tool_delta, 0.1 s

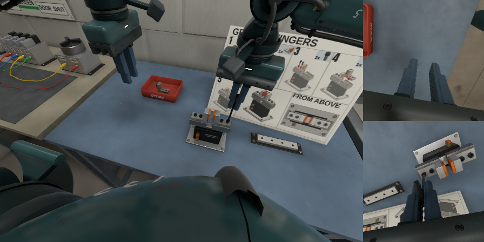R 132 247 265, 0 100 0, -89 0 46, 5. L -127 200 317, 0 100 0, -30 0 -95, 20. Base. Head 17 50. Camera 1281, 0 76 64, 100 0 0

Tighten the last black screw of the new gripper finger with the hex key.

R499499501500500446495 L500500500
